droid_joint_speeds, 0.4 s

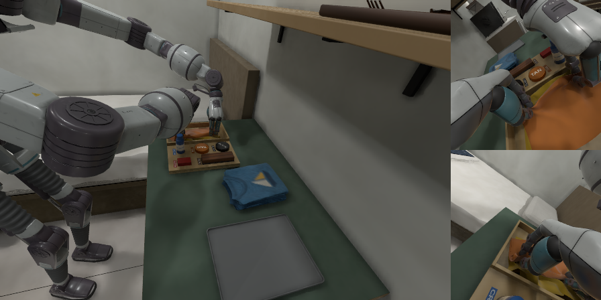R joints 83 6 -95 82 -92 47 143, 544 294 43, 0 1 -100, -27 96 1, 0, tips 22 47 152, 34 67 154, 8 65 153. L joints 76 57 -79 80 112 -52 -69, 697 344 45, 0 -1 -100, -27 96 -1, 0, tips 25 -45 153, 34 -63 155, 9 -58 153. Torso joints 515. Base. Camera 725 -548 590, 4 81 -59, 100 1 8

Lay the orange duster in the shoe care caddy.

[0.01, 0.03, 0.01, 0.03, 0.01, 0.01, 0.00, 0.90, -0.003, -0.057, 0.012, 0.004, 0.046, 0.007, 0.003, 0.044, 0.009, 0.01, -0.01, 0.00, 0.02, -0.02, 0.00, 0.04, 0.92, -0.005, 0.055, 0.013, 0.007, -0.059, 0.012, 0.003, -0.050, 0.011, 0.000, 0.000, 0.000, 0.000]
